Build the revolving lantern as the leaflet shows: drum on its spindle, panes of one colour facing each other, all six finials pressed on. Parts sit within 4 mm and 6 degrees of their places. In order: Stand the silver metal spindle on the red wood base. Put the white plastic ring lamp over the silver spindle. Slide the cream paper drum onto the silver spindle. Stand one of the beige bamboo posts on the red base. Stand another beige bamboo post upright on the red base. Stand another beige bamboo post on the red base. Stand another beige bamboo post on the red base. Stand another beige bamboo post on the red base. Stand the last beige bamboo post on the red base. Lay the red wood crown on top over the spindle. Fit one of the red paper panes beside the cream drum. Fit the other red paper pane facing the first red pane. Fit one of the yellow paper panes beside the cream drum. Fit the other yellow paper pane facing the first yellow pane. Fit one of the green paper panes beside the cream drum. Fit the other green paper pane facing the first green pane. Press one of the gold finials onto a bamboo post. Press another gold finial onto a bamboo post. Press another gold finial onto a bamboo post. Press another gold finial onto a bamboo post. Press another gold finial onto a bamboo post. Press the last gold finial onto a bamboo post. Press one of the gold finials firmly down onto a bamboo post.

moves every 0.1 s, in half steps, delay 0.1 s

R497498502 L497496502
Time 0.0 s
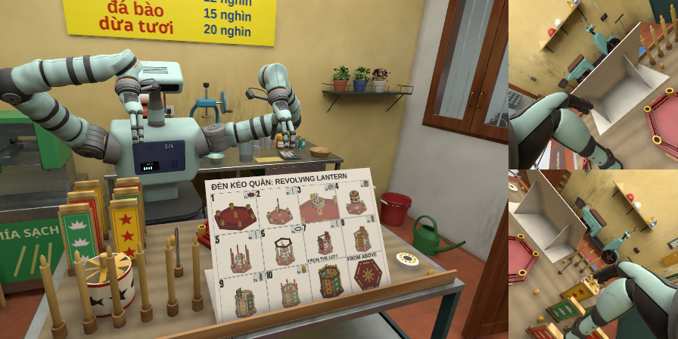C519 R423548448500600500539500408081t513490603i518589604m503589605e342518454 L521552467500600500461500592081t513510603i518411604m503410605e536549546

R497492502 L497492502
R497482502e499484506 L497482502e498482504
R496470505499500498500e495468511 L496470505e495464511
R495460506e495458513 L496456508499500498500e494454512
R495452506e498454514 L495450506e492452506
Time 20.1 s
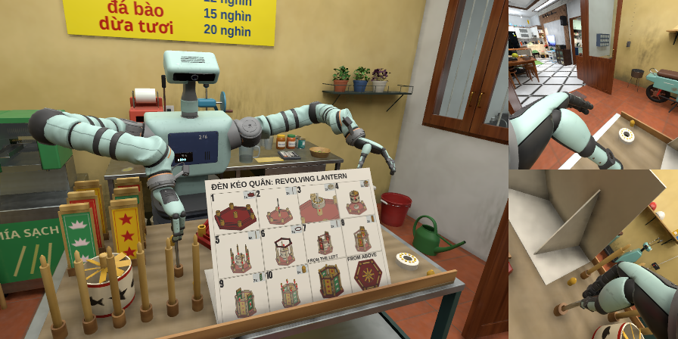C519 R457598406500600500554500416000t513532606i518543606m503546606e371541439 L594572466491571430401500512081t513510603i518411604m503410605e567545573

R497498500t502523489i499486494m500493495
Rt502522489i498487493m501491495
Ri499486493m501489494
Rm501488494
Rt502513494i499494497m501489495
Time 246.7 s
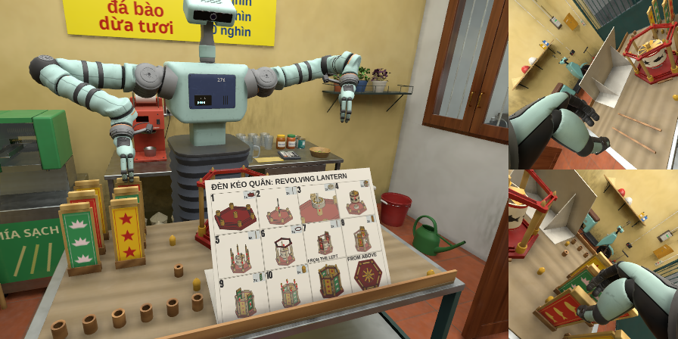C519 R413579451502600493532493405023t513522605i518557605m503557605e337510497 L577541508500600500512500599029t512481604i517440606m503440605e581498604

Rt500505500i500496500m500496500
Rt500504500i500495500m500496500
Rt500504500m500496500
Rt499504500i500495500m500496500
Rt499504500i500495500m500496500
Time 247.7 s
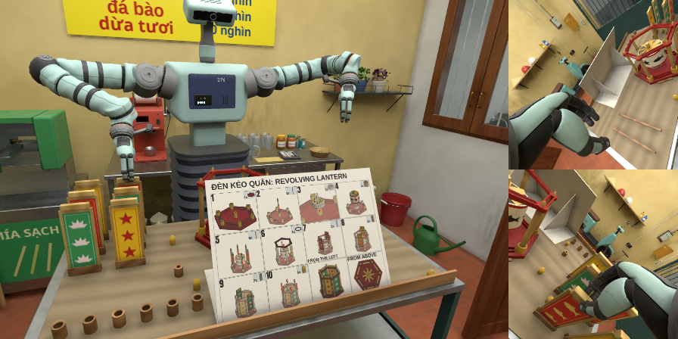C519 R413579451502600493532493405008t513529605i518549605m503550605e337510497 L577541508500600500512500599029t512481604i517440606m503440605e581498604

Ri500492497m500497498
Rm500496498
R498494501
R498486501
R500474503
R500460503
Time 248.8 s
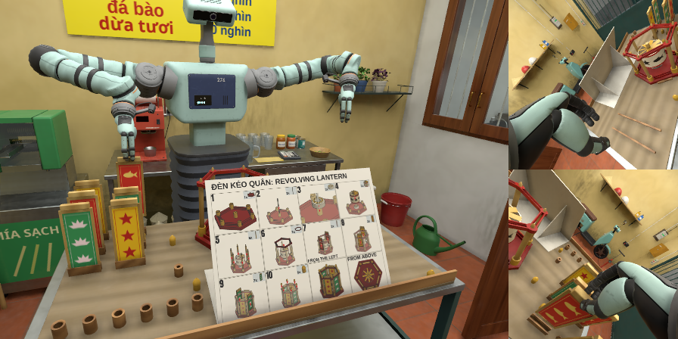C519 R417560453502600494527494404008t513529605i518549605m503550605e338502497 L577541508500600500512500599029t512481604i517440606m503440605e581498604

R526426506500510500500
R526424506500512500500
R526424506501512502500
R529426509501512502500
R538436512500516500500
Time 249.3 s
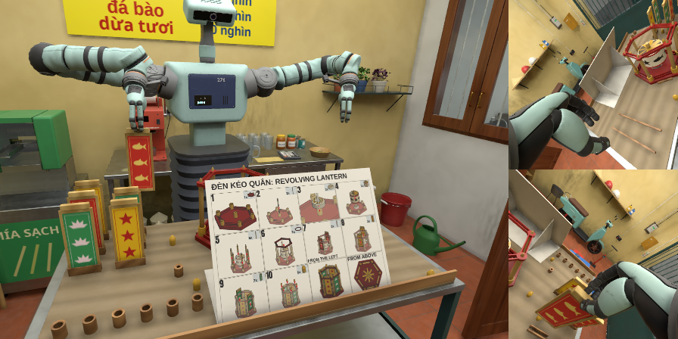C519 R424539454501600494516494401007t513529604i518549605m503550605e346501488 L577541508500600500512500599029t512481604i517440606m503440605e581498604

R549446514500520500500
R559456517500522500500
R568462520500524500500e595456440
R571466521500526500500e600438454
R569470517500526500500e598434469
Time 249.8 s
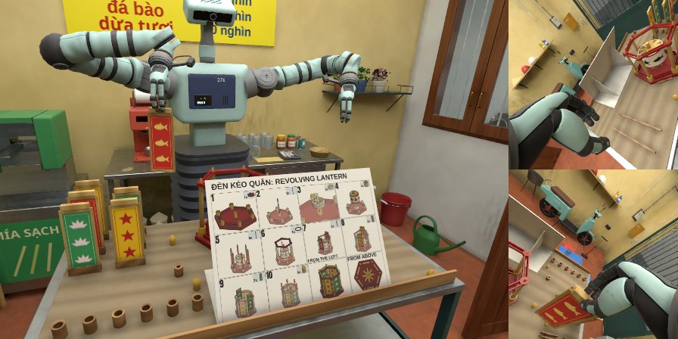C519 R443527459499600494491494401007t513529604i518549605m503550605e369492472 L578541508500600500512500599029t512481604i517440606m503440605e581498604

R569478517500526500500e599438481
R569486517500526500500e600446488
R568490513499526498500e598452497
R570492509499524498500e596456503
R571494511499524498500e596462511
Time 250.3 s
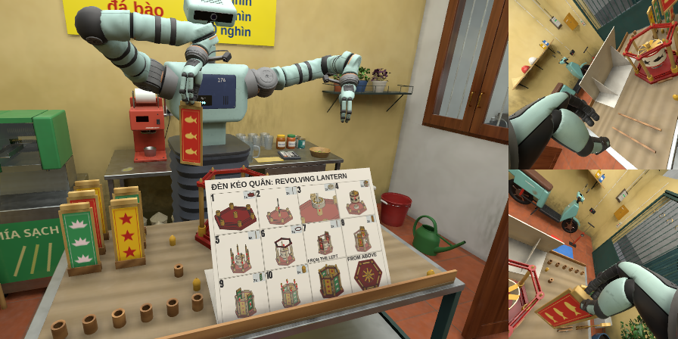C519 R462525463498600495469494405007t513529604i518549605m503550605e397477470 L578540509500600500512500599029t512481604i517440606m503440605e581498604

R572494515499524498500e596466518
R573494517499524498500e596472525
R574496518500524497500e595476531
R573496517500526497500
R572496515499524498500
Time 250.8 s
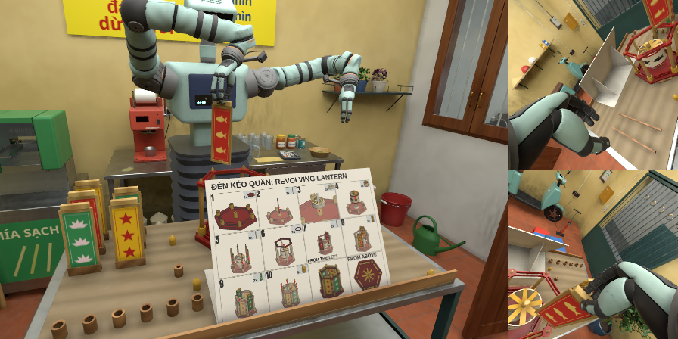C519 R483524467497600496446494416007t513529604i518549605m503550605e425469479 L578541509500600500512500599029t512481604i517440606m503440605e581498604

R569500515499522498500
R564502514499520498500
R554510511499512498500
R543516509
R529518506500500497500
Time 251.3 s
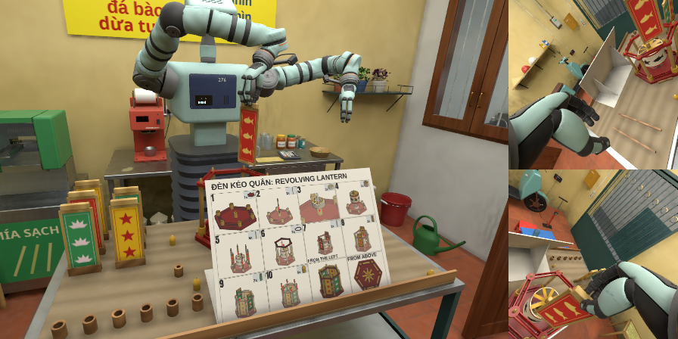C519 R501527471496600495434494425007t513529604i518549605m503550605e444473487 L578541509500600500512500599029t512481604i517440606m503440605e581498604

R517516503
R506508501
R498500501500500500500
hold
hold
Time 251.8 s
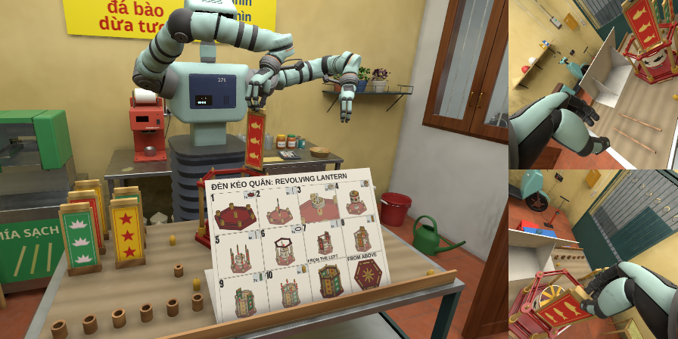C519 R504529471496600496434494425007t513529604i518549605m503550605e447475488 L578541508500600500512500599029t512481604i517440606m503440605e581498604

hold
hold
R496498501
R493498500
hold
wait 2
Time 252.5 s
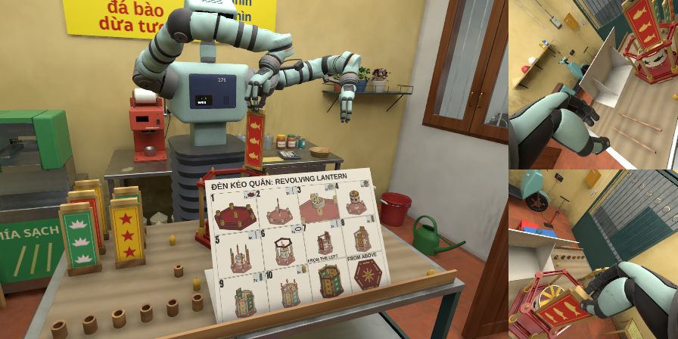C519 R503529471496600496434494425007t513529604i518549605m503550605e447475488 L578541508500600500512500599029t512481604i517440606m503440605e581498604

hold
R498498501
R497500500499502498500
R499502498500502497500
R499500496502502499500
R498500497502504499500
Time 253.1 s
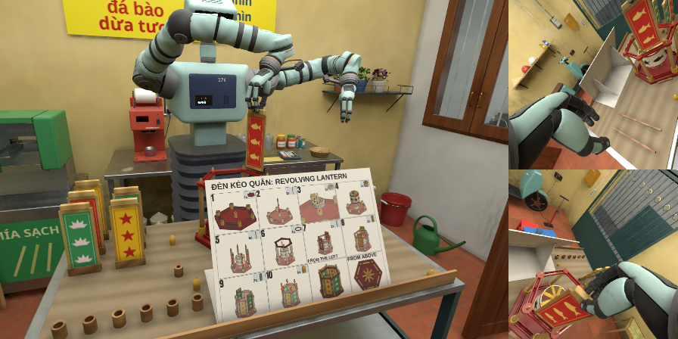C519 R504530470497600496433495426007t513529604i518549605m503550605e447476488 L578541508500600500512500599029t512481604i517440606m503440605e581498604

R497502500500504497500
hold
R497498500
hold
hold
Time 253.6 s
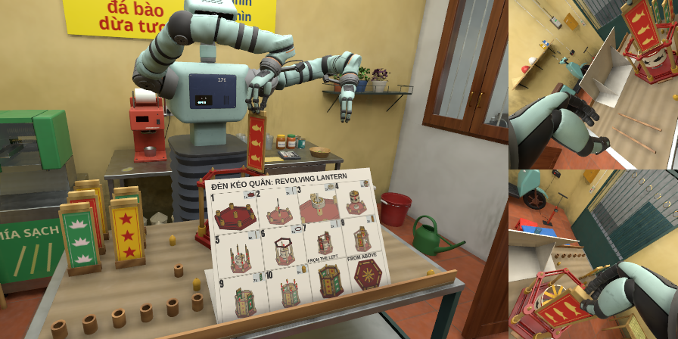C519 R504531470498600497431496427007t513529604i518549605m503550605e447477487 L578541508500600500512500599029t512481604i517440606m503440605e581498604

R496502501
R496506501
R496508501
R497508502
R498508501
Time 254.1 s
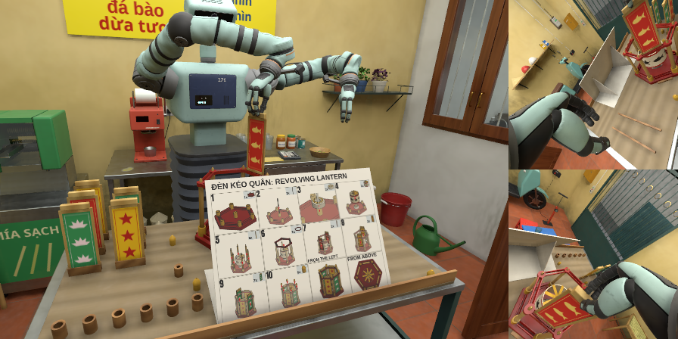C519 R504533469498600497431496427007t513529604i518549605m503550605e447478487 L578541508500600500512500599029t512481604i517440606m503440605e581498604

R498508501
R497508502
R495508503
R497508502t502511497m501495498
R497506502
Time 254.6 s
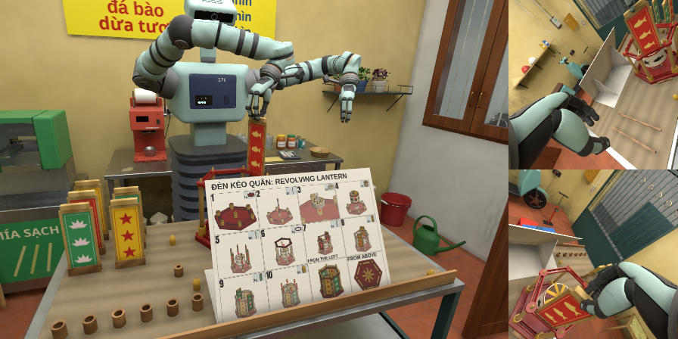C519 R504536470498600497431496427007t513529604i518549605m503550605e448480486 L578541508500600500512500599029t512481604i517440606m503440605e581498604

R497508502
R497508502
R497508502
R497508502
R497508502
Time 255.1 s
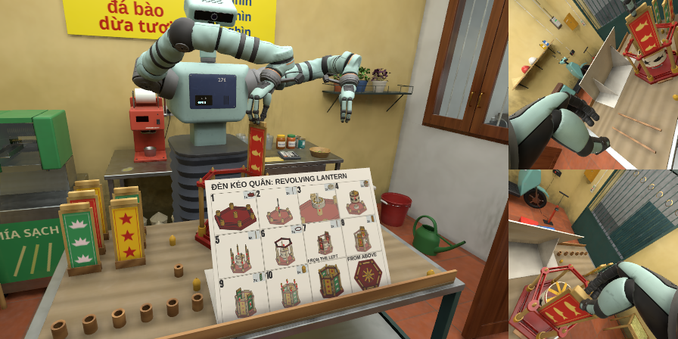C519 R504539470498600497431496427007t513529605i518548605m504549605e448482485 L578541508500600500512500599029t512481604i517440606m503440605e581498604

R496508501
R496508501
R497508500
R497508500
R497508502
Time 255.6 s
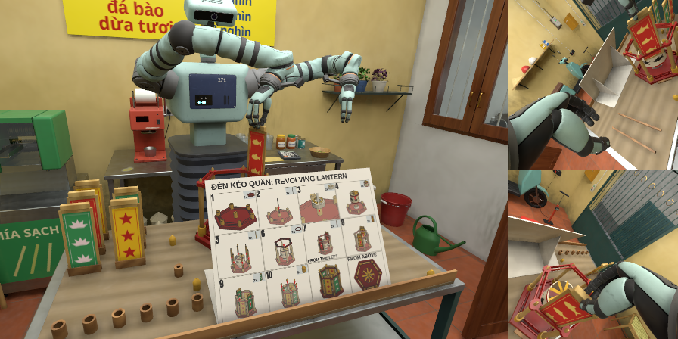C519 R505542469498600497431496427007t513529605i518548605m504549605e449484484 L578541508500600500512500599029t512481604i517440606m503440605e581498604

R497508502
R497508502
R495508503
R494508502
R496508501
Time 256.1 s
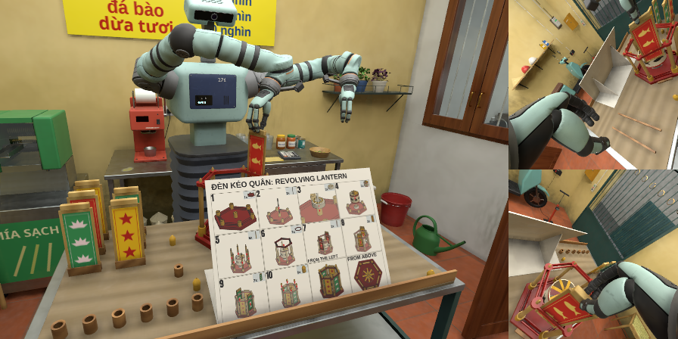C519 R504545470498600497431496427007t513529605i518548605m504549605e449486484 L578541508500600500512500599029t512481604i517440606m503440605e581498604

R496508501
R496508501
R497510502
R495510503
R496508501
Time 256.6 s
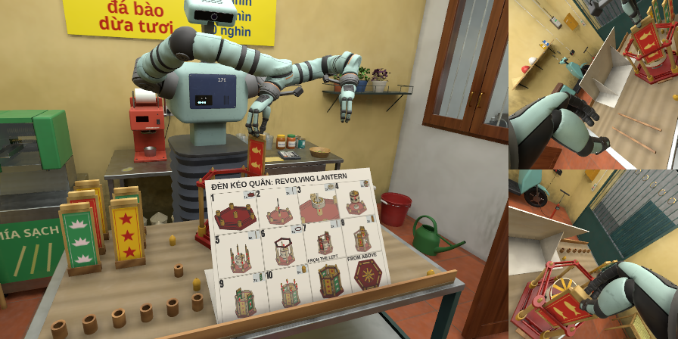C519 R504549470498600497431496427007t513529605i518548605m504549605e449488483 L578541508500600500512500599029t512481604i517440606m503440605e581498604

R497508500
R497508500
R497508500
R497510502
R497510502
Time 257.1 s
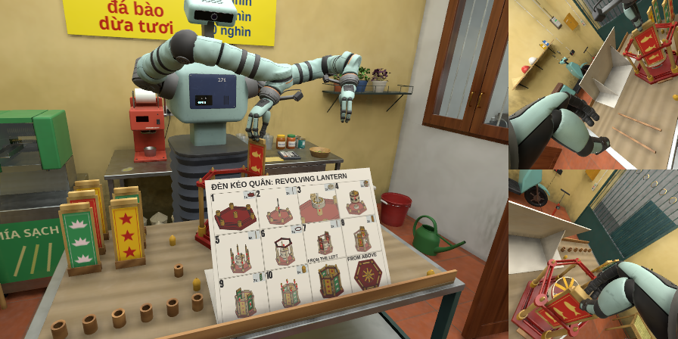C519 R504552470498600497431496427007t513529605i518548605m504549605e450490483 L578541508500600500512500599029t512481604i517440606m503440605e581498604

R496508501
R496506501
R496506501
R496508501
R497508502
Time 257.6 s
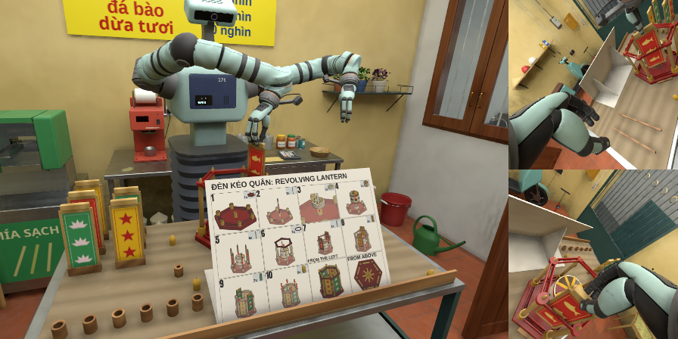C519 R504555469498600497431496427007t513529605i518548605m504549605e450492482 L578541508500600500512500599029t512481604i517440606m503440605e581498604

R497508502
R496508501
R496508501
R496508501
R497508502
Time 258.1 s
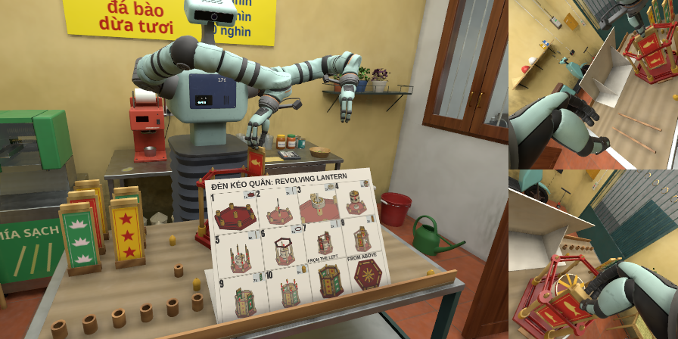C519 R504558469498600497431496427007t513529605i518548605m504549605e450494481 L578541508500600500512500599029t512481604i517440606m503440605e581498604

R497508502
R496508501
R496508501
R496508501
R496508501
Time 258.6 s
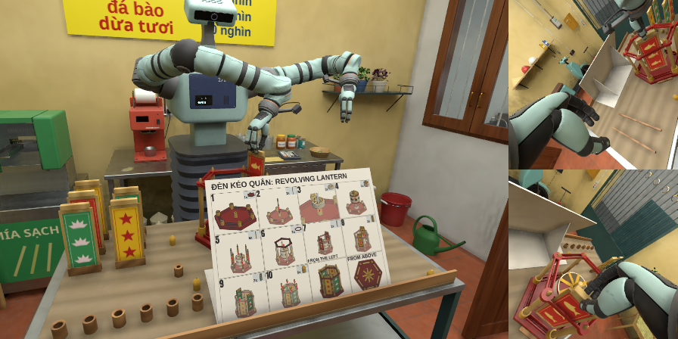C519 R504561469498600497431496427007t513529605i518548605m504549605e450496481 L578541508500600500512500599029t512481604i517440606m503440605e581498604

R497508502
R497508502
R496508501
R496510501
R497510502
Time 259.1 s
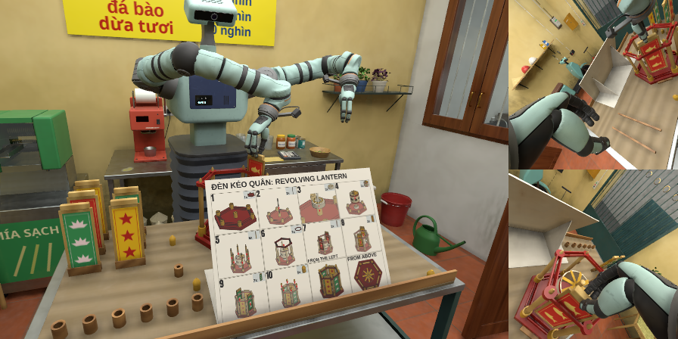C519 R504564469498600497431496427007t513529605i518548605m504549605e451498481 L578541508500600500512500599029t512481604i517440606m503440605e581498604

R497508502
R497506502
R497506502
R497508502
R497508502
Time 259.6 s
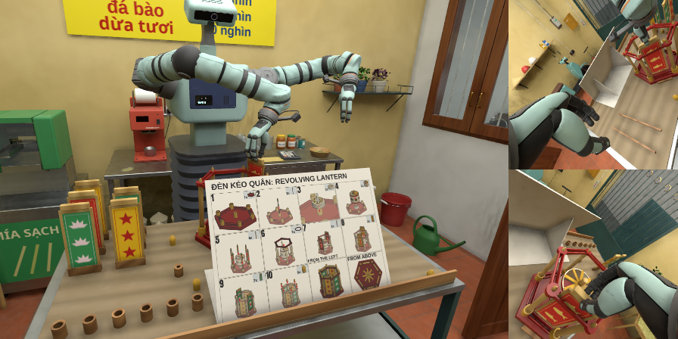C519 R504567469498600497431496427007t513529605i518548605m504549605e451500481 L578541508500600500512500599029t512481604i517440606m503440605e581498604

R497506502
R496506501
R496504501
R497502502
hold
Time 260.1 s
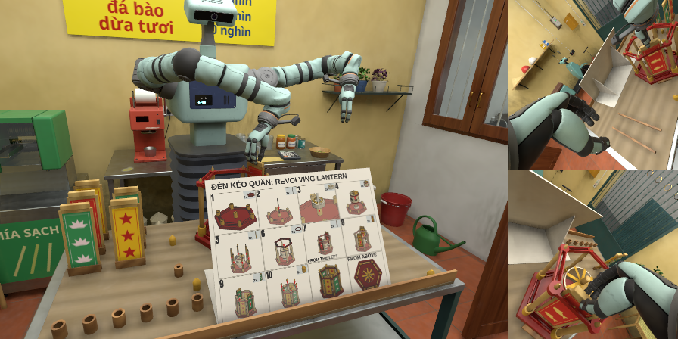C519 R504570469498600497431496427007t513529605i518548605m504549605e451502481 L578541508500600500512500599029t512481604i517440606m503440605e581498604

hold
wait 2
R497500502502498499500
R497502502503498498500
R497502502502498496500
hold
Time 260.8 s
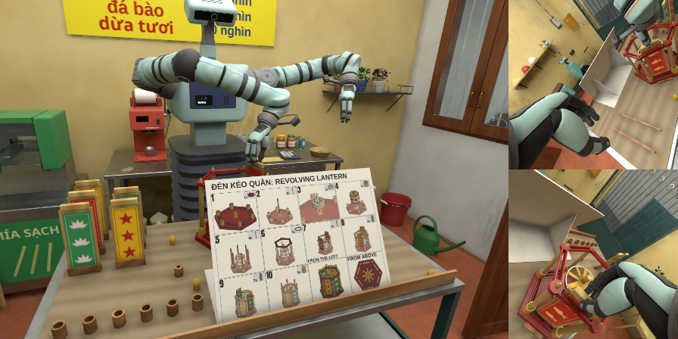C519 R504570470500600498432498426007t513529605i518548605m504549605e451502480 L578541508500600500512500599029t512481604i517440606m503440605e581498604

hold
R498500504
R500502503
R498504501
R496506501
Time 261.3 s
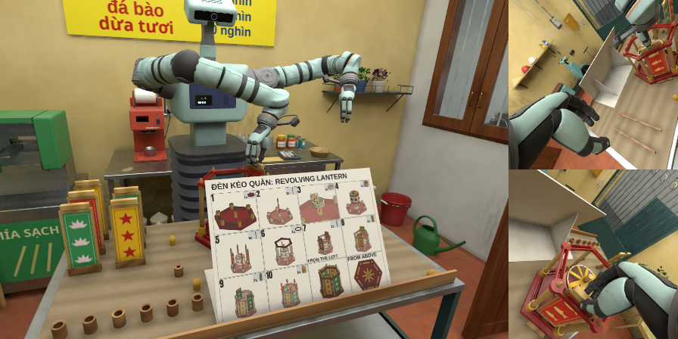C519 R504571470500600498432499426007t513529605i518548605m504549605e451503480 L578541509500600500512500599029t512481604i517440606m503440605e581498604

R496504501500500500500
R496504501
R496504501
R497504502
R497504502
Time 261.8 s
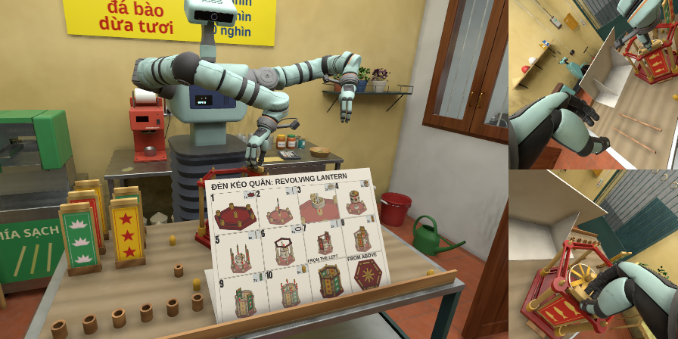C519 R504573470500600498432498426007t513529605i518548605m504549605e451505480 L578541508500600500512500599029t512481604i517440606m503440605e581498604

R497502502
R496502501
R496504501
hold
hold
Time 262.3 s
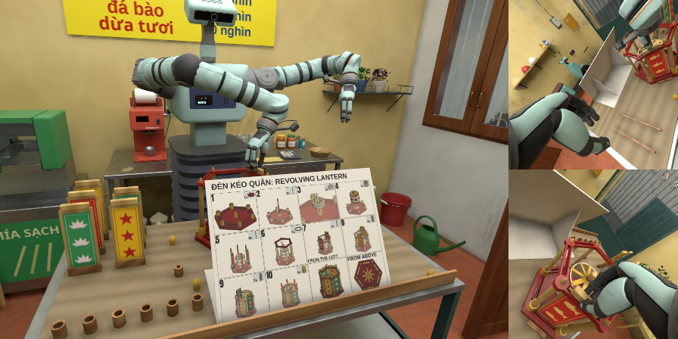C519 R504575470500600498432498426007t513529605i518548605m504549605e451505480 L578541508500600500512500599029t512481604i517440606m503440605e581498604

Rt501510497i499494499m500497499
Rt500504499i500498500m500499500
Rt500499500i500501500m500501500
hold
Rt500498500i500502500m500502500
Rt500498500i500502500m500503500
Rt500496500i500504500m500504500
Rm500502500
Rt500498500m500501500
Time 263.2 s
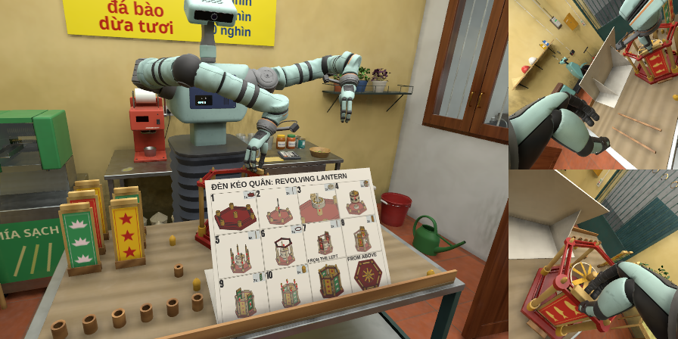C519 R504575470500600498432498426016t513525605i518552606m504553605e451506480 L578541508500600500512500599029t512481604i517440606m503440605e581498604

Rm500501500
hold
Rt500495499i499506499m500506500
hold
Ri500505500
hold
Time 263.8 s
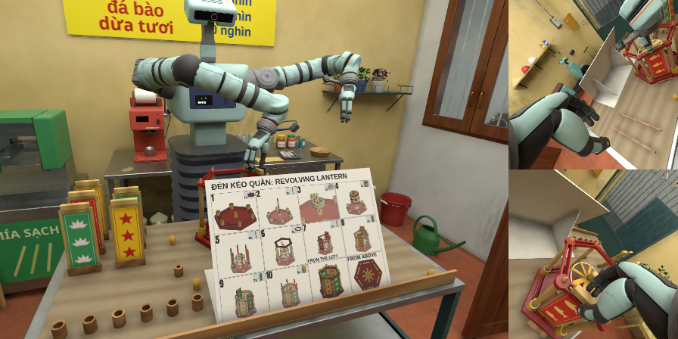C519 R504575470500600498432498426026t513520604i518559605m504559605e451506480 L578541508500600500512500599029t512481604i517440606m503440605e581498604

hold
Rm500501500
R496488501
R496474501t500499500i500501500m500502500
R496458501
R494444502t500498500i500502500m500502500
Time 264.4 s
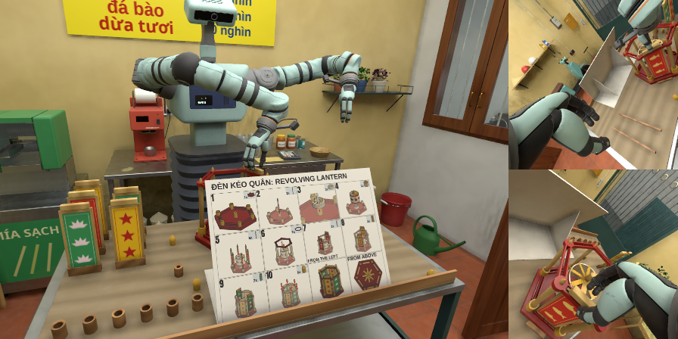C519 R504571470500600498433499426030t513518604i518560605m504561605e450502480 L578541508500600500512500599029t512481604i517440606m503440605e581498604

R482440498500496500500
R466444490500492500500
R446462482500486500500e446470472
R427484476500482503500 L496496501
R416496471500480503500
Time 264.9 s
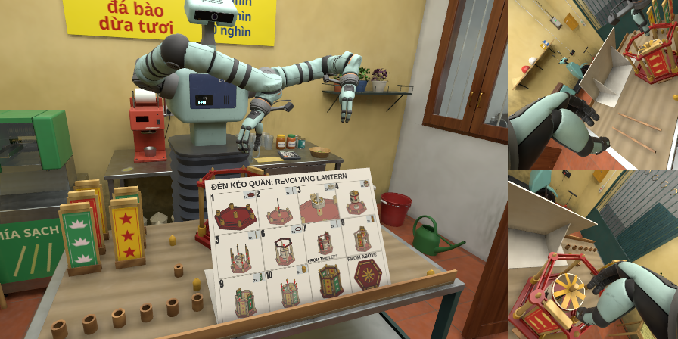C519 R495559467500600498439498421033t513517604i518562605m504562605e438492474 L578541509500600500512500599029t512481604i517440606m503440605e581498604

R415498470500478500500
R416498471500478500500e410494470
R414500472500478503500
R415500470500478503500
R415500470498478501500
